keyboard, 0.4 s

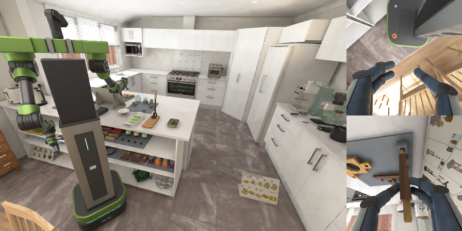R -709 603 1959, -57 80 21, -34 0 -94, 14, tips 0 -14 145, 12 17 146, -12 17 146. L -934 841 946, 0 100 0, 58 0 -82, 40, tips 0 29 145, 12 -28 146, -12 -28 146. Base. Camera 1675, 2 44 90, 100 -4 0

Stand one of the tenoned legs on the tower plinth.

R> r7 x14
